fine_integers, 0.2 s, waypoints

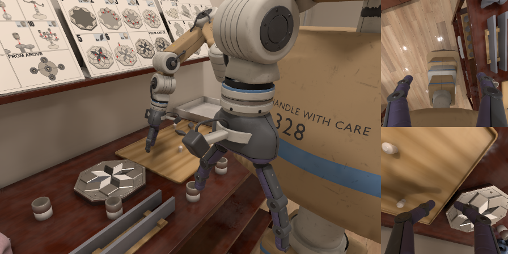R 94 -581 841, 20 -11 -97, 73 68 8, 37, tips 0 -27 146, 0 27 147. L 283 -32 1032, 0 0 -100, 0 -100 0, 126, tips 0 75 146, 0 -74 147. Base. Camera 513 140 1276, -59 -70 -40, -77 64 1
9410,-58101,84100,11726,26641,-259,3719,0,-2718,14632,0,2661,14713,28317,-3158,103223,-31395,-3,41,12610,0,7457,14601,0,-7408,14653,0,0,0

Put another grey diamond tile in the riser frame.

-452,-58965,84100,13705,26458,50,3752,0,-2726,14630,0,2656,14709,28347,-3178,103221,-31408,0,14,12610,0,7458,14601,0,-7408,14653,31,-44,4
